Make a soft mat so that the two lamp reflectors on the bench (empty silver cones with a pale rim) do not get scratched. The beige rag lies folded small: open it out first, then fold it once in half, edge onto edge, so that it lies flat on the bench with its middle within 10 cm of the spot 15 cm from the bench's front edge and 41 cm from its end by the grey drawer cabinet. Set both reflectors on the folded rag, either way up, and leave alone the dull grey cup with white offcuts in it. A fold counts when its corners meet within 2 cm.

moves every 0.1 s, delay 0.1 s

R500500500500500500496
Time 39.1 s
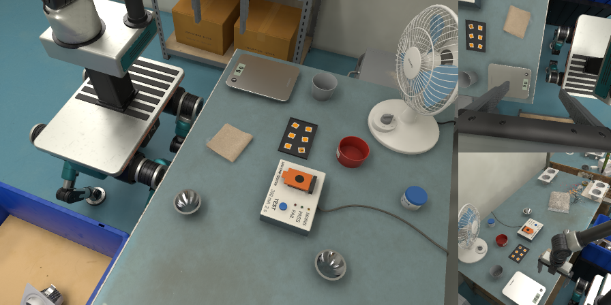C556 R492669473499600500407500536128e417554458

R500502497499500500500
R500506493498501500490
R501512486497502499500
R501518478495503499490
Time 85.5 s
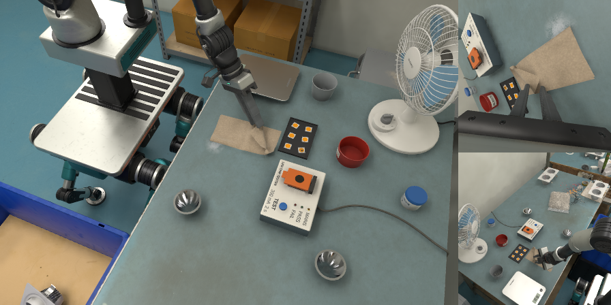C556 R521719421541584465455552572027e456581466

hold
hold
R501500499
R501500498
R502500496
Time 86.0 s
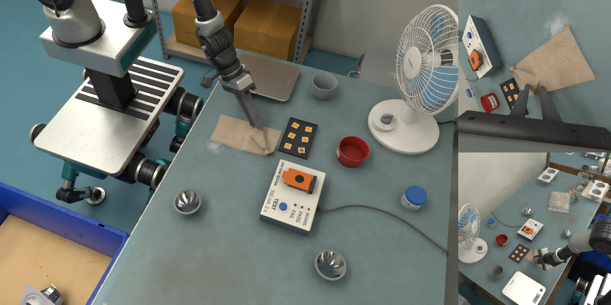C556 R520720421542583463457554572027e456582466

R503500495
R503501494
R503501494
R502501495
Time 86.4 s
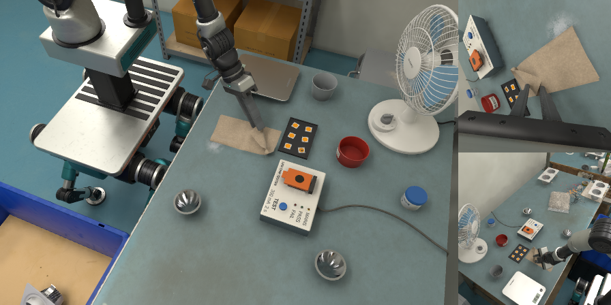C556 R521720419542583463457554572027e457582465

R503500496
R503500496
R503500496500500500495
R501500498
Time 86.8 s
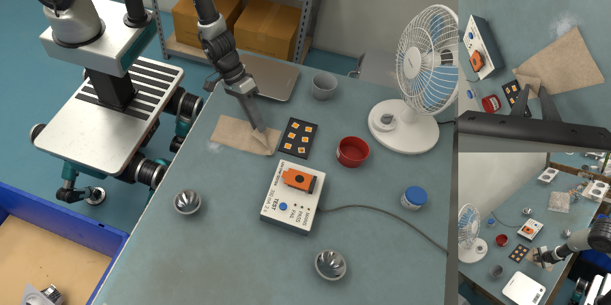C556 R522721418542583463457554572027e457583464

R500501500500500500493
R499501502
R498502502500500500495
R498502502
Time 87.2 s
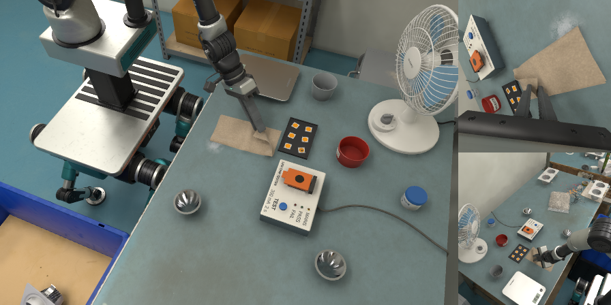C556 R522721417542583463457554572017e457583464

R499502502500500500497
hold
R500501502500500500497
R499501502
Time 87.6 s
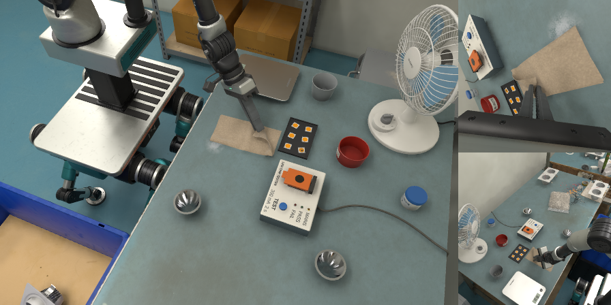C556 R522721418542583463457553572007e457584464

R498502502
hold
R499501501
R500501501
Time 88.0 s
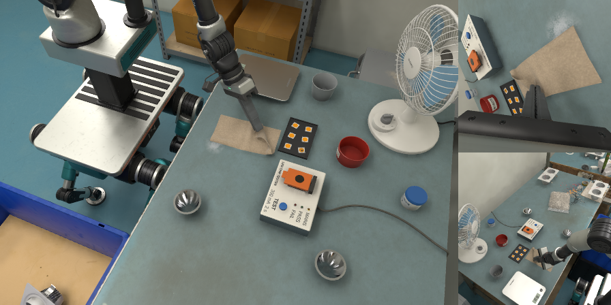C556 R521722419542583463457554572002e457584464

hold
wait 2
R500498499500498499500
R500495498500496499500
R500491496500494499500
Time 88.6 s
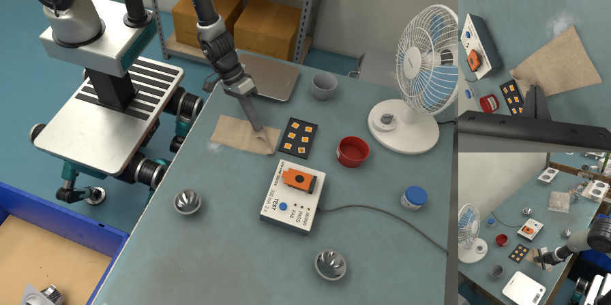C556 R521722419542583464456554572002e457584463

R501488496501491499500
R501486495501488499500
R502484493502486499500
R502483491502485500500
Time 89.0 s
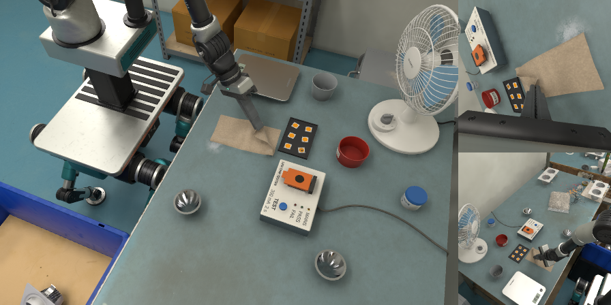C556 R522718417547583469449554567002e453580455

R501483490502485501500
R500483488501485502500
R500485488501484503500
R499485487501484503500
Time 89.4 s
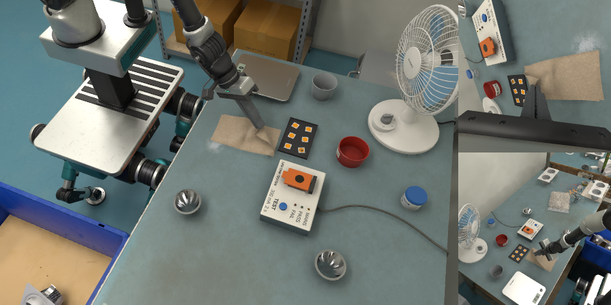C556 R522713415550584478439552559002e444577443

R499486487502484504500
R499486487502485504500
R499487487502485504500
R498489487500484504500
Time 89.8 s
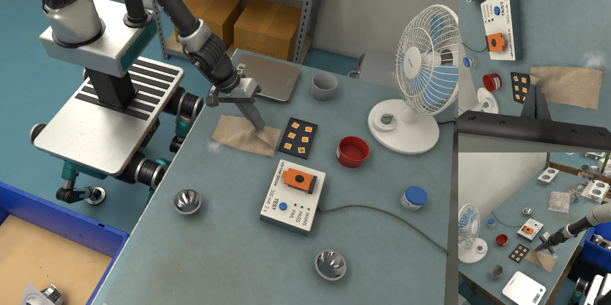C556 R522707410549587490425548546002e435576433

R497490487499484504500
R497492489498484505500
R497494489498484505500
R497495489498484505500
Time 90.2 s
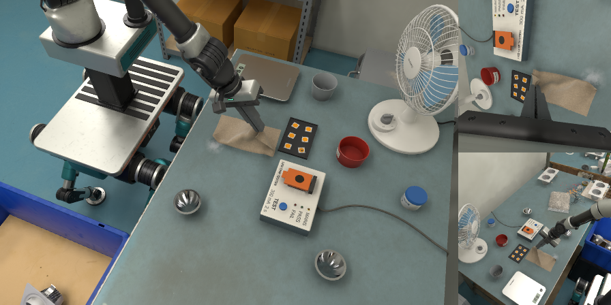C556 R521704406545589498415544530002e429577425

R496496488498484505500
R496495487497484505500
R496495488497484505500
R497496489497485505500
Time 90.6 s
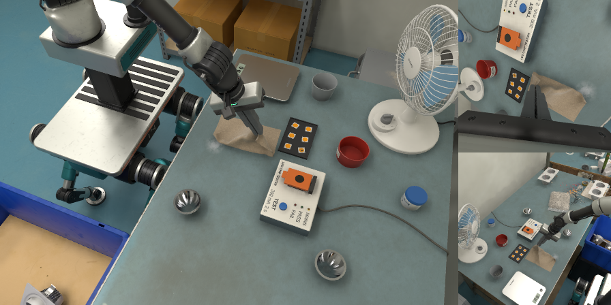C556 R519703402541591503409540514002e426580420

R497496491498487505500
R498497492498490504500
R498498494499493503500
hold
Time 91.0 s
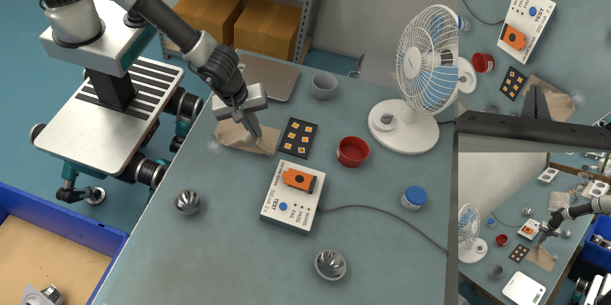C556 R518701399535594506406535498002e426582417

hold
R500500500500499500500
hold
hold
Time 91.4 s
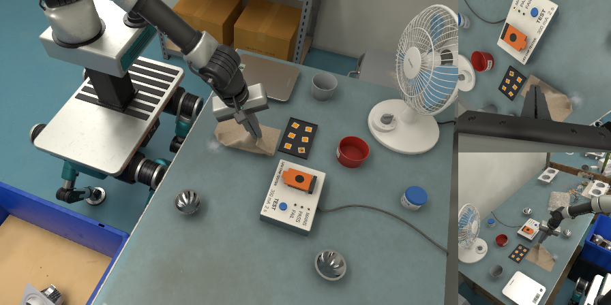C556 R518701398533594507406534494002e426583417

hold
R499500498499498500500
R498501495499496500500
R496502492499492501500
R495504489499489501500
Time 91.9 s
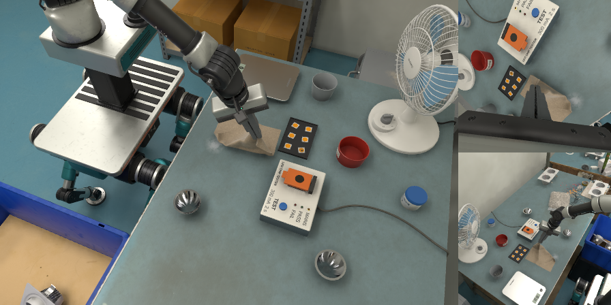C556 R518701398533594507406534492002e426583416

R494505487498486502500
R493505485497484501500
R492505485497483502500
R491505484497483502500
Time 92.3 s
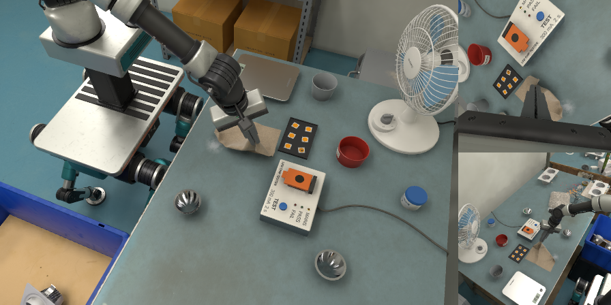C556 R516702394530595510408532477002e425587412

R493506485497483502500
R494508485498483501500
R495511485498484501500
R496513485499484501500
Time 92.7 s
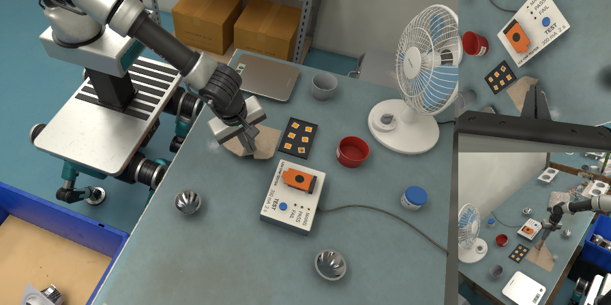C556 R513704389526596512413529460002e424592408

R497514485499484501500
R497516484499484502500
R497516484499484502500
R498516485499484501500
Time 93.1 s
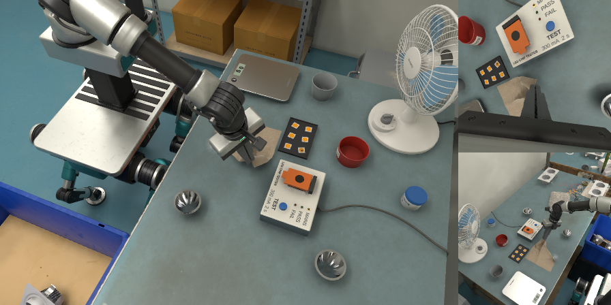C556 R511709383522596516423527442002e425600404

R498516486499484501500
R499516487499483500500
R500518488499483500500
R500518488499483500500
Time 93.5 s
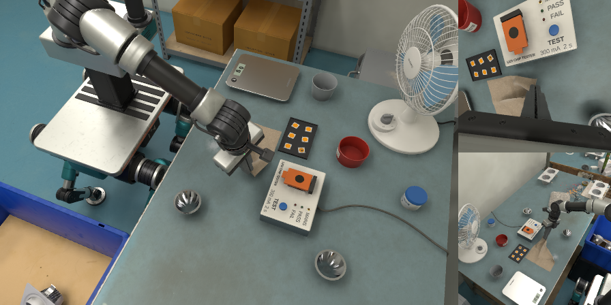C556 R511715378517597519436526428002e428610402

R500517489500485500500
R501514491500487500500
R500511493500490500500
R500508495499492500500
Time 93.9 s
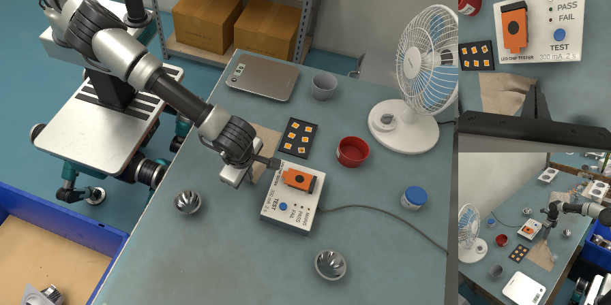C556 R510720375514597521449525418002e432620401

R500505497
hold
R500501499500499500500
hold
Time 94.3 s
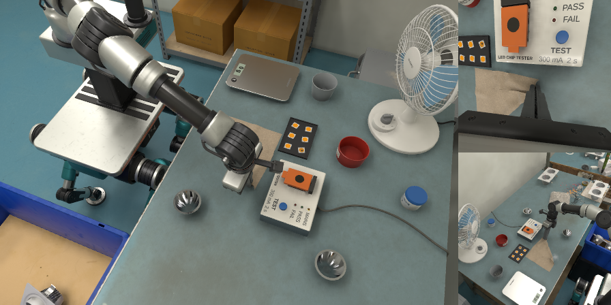C556 R510723373512597522456525414002e434624402

hold
hold
R500500499500500500506
R499501498500500500510
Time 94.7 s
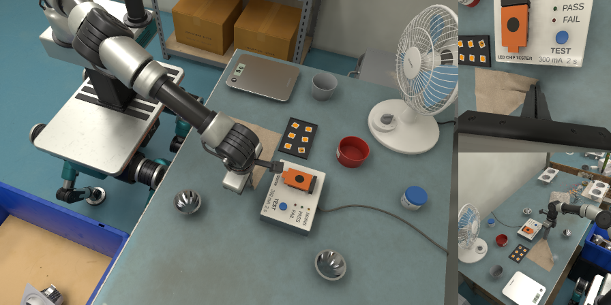C556 R510723373512597522457525413002e434624402

R499501497
R498501497500500500503
R499499498
R499496499
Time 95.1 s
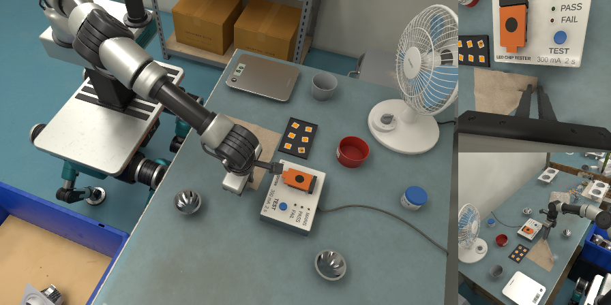C556 R510723372512597522457525413015e434625402

R500493500499501500500
R500490502499502501505
R500486505497503502500e496483500
R501483508496505502504
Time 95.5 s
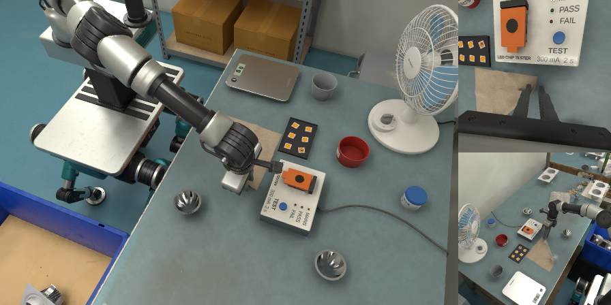C556 R510722372512597522456525413020e433623402

R502484514495508503500
R502487519495511504505
R503492525495514504500
R504495528495516504505
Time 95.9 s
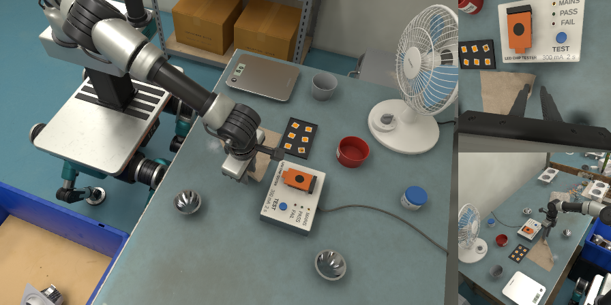C556 R510716376510598515448518416029e432613403

R504497531495516504500
R504499532496516504505
R503501532496516504500
R503503532496516504503
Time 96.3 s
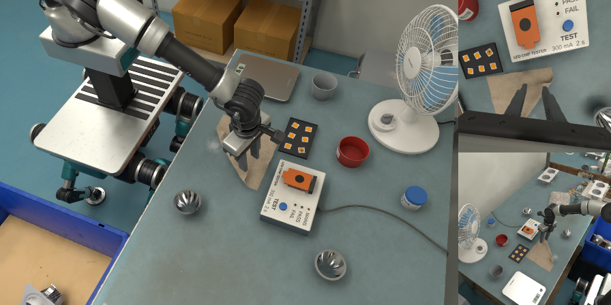C556 R512715386508599508433511427039e434603409

R504506534496516504500
R504508534497516504503
R504508532497515504500
R503508528498513504500
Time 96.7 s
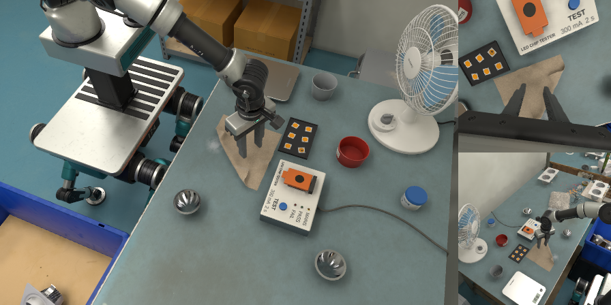C556 R513716398504600502419504441045e440597416

R503506522498510503500
R502506516499507502500
R502503509499504501500
R500502504500502500504
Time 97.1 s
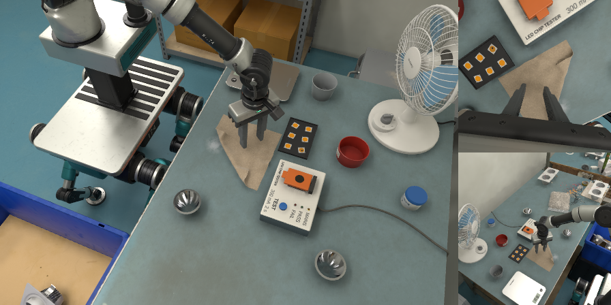C556 R515719405500600500412500452045e445596422

hold
R500500501500500500500
R500500501500500500497
hold
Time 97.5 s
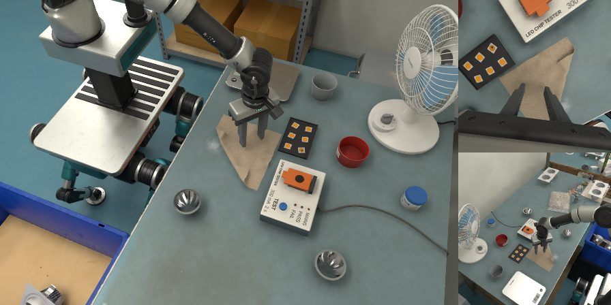C556 R515719407500600499411500454049e445596423

hold
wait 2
R500501500
R500502500
R500505500500500501500
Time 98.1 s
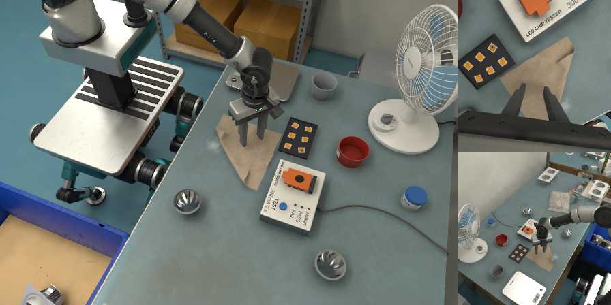C556 R515719407500600499411500454046e445596423

R500507500
R500508500499500501500
R501507500
R501506500
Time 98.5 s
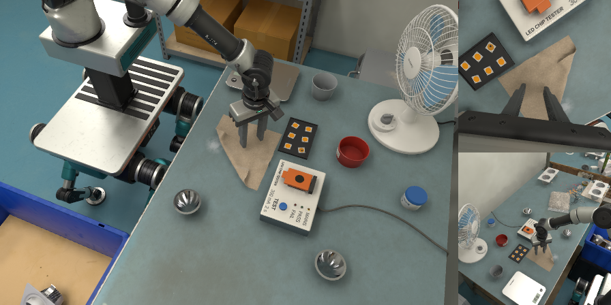C556 R515721407499600499411499454046e446597423

R501505500500500501500
hold
R500502500
hold
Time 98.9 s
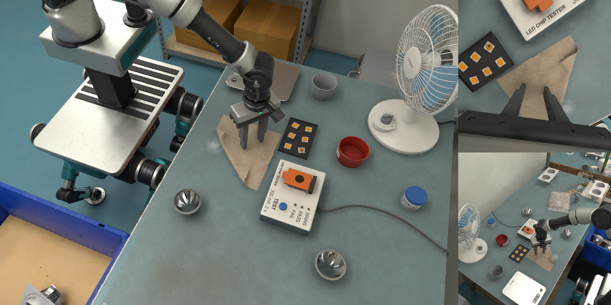C556 R515723407498600499411498454046e448599423

hold
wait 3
R500501500
R500503500
R500504500
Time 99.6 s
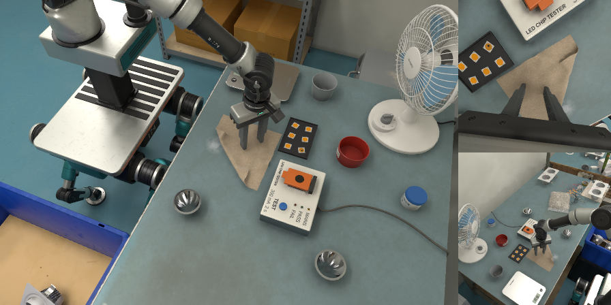C556 R515724407498600499411498454046e448599423

hold
R501502500
R500502500
R500503500
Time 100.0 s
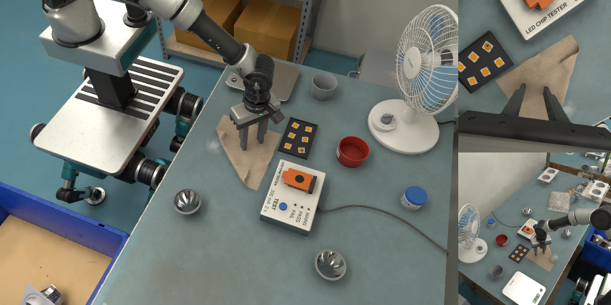C556 R515725407498600499411498454046e448600423

R500503500
R500503500
hold
R500500500
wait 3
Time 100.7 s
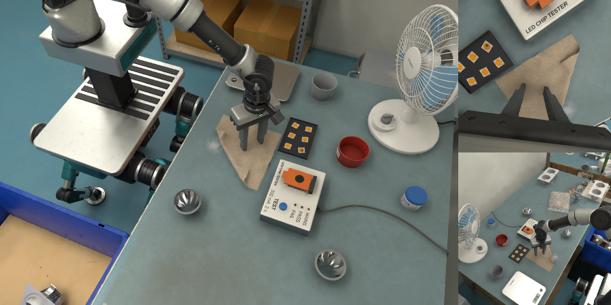C556 R515725407498600499411498454046e448600423

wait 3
R500501500
R500502500500500500497
R499502500
R498502499500500500497
hold
R498502499500500500497
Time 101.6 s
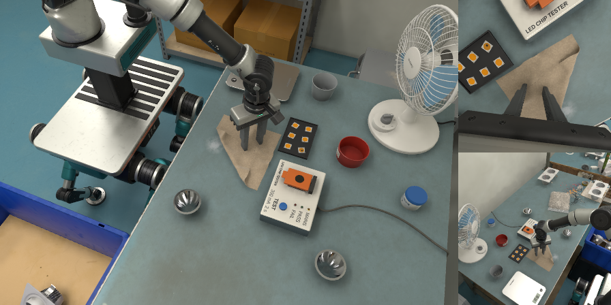C556 R515725407498600499411498454040e448600423

R498502499
R497502499500500500497
hold
R497502498500500500497
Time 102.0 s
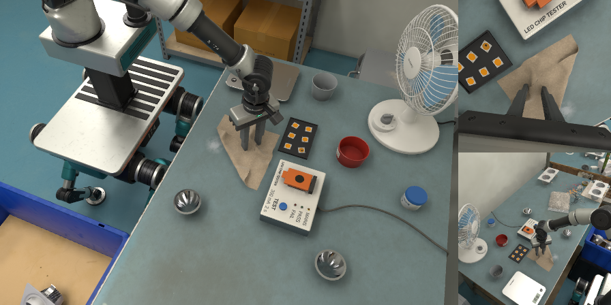C556 R514725407499600499411498454034e448600423

hold
R498501498500500500497
R497501498
R497502499500500500497
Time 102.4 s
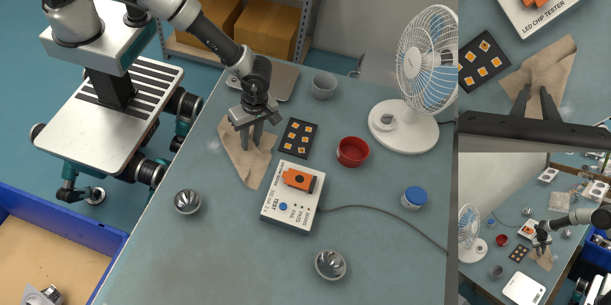C556 R514725407499600499411498454028e447599422

hold
R498502499
hold
hold
hold
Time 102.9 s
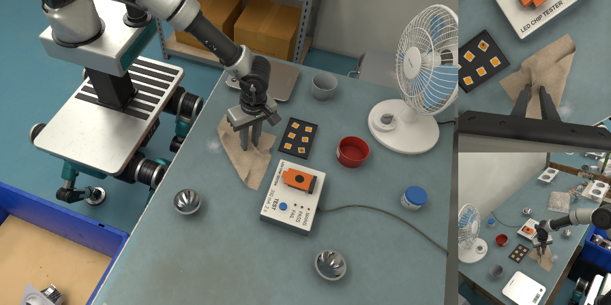C556 R513725406499600498411498454025e447599422

R499501499500500500504
hold
R500502500
R501502501500500500505
R502502501
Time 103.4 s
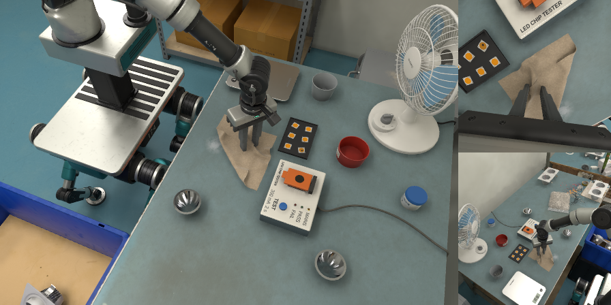C556 R513725406499600498411498454029e447599422

R503502502500500500504
R503502502
R503502502500500500505
R503502502
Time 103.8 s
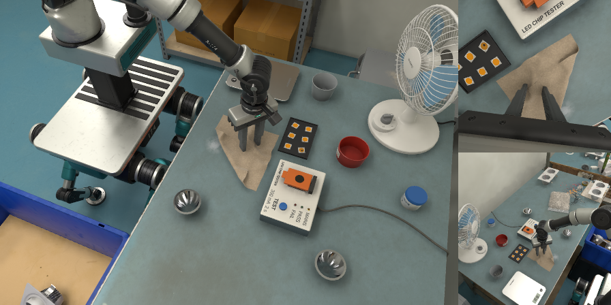C556 R514725406499600498411498454038e447599423

R503502502500500500504
R504502502
hold
R503501502
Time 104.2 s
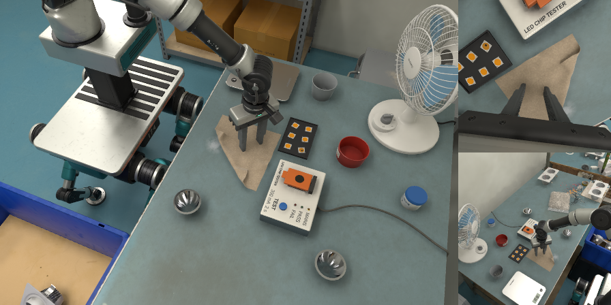C556 R515725407498600498411498454047e448600423

hold
hold
hold
hold
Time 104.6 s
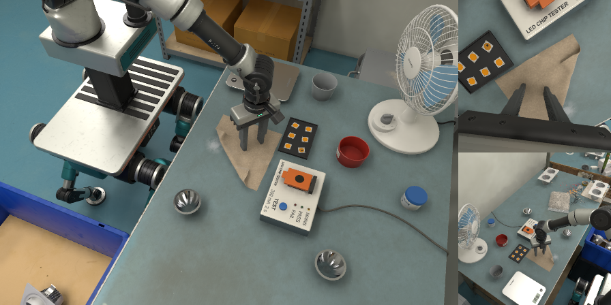C556 R515725407498600498411498454047e448600423

R500501500501500500500
R500501500502499499500
R500501500502499498500
hold
hold
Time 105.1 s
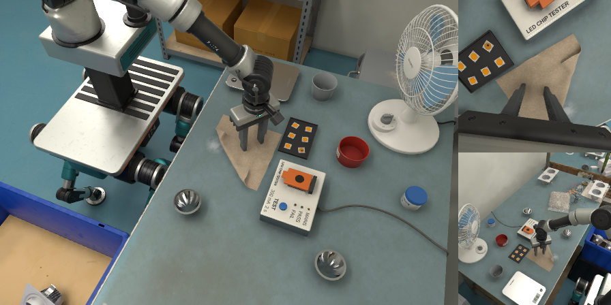C556 R515725407499600500412499453047e448600422

R500502500500500500503
R500501500
R499501499500500500492
hold
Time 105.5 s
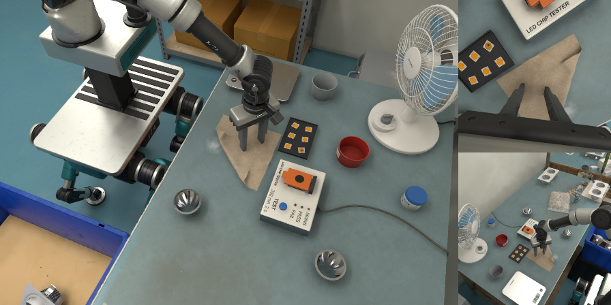C556 R515725407500600500412500453049e447600422

R498501499
hold
R498501498500500500495
R498501498
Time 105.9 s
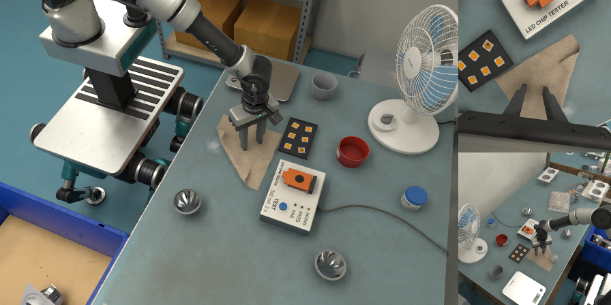C556 R515725407500600500412500453037e447599422

R498501498
R498501498500500500497
R498501498500500500495
R498501499
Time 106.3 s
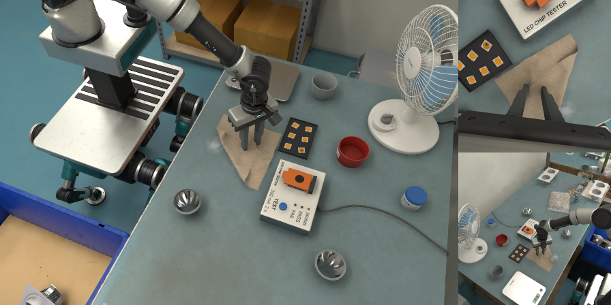C556 R514725407500600500412500453033e447599422

R498501499
R498501498500500500497
R498501498
hold
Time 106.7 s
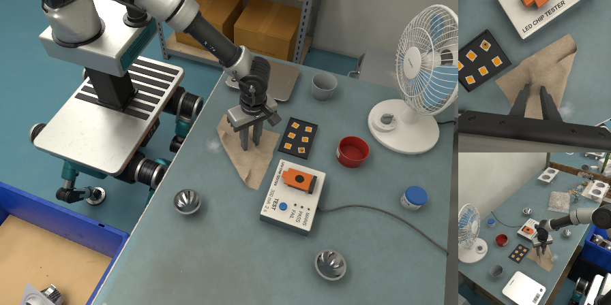C556 R514725406500600500412500453028e446599422

hold
R499501500
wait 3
R500501500500500500504
hold
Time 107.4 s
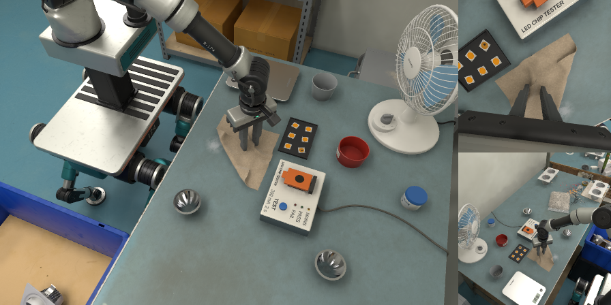C556 R513725406500600500412500453028e446599421

R501502501500500500504
R502501501
R502501501
R502501501
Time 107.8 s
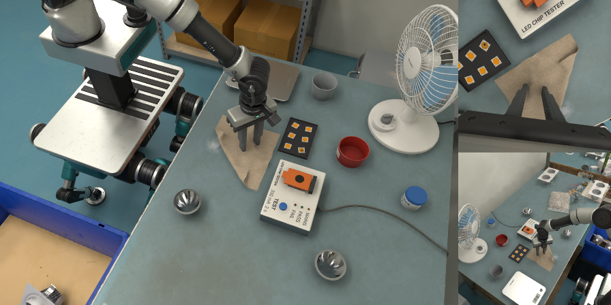C556 R513725406500600500412500453036e446599422

hold
hold
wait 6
R501500500499500501500
R500499500498500503500
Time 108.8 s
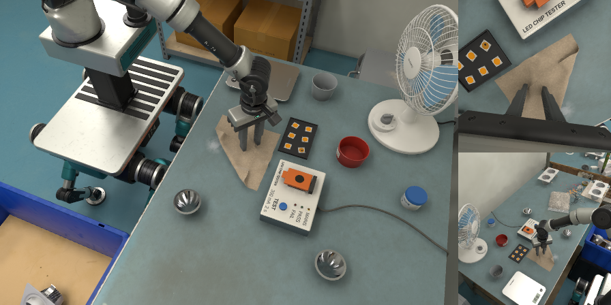C556 R514725407500600500412499453036e447599422

R500499500498500504500
R499498499498500505500
R498497499497500505500
R498497499497500505500
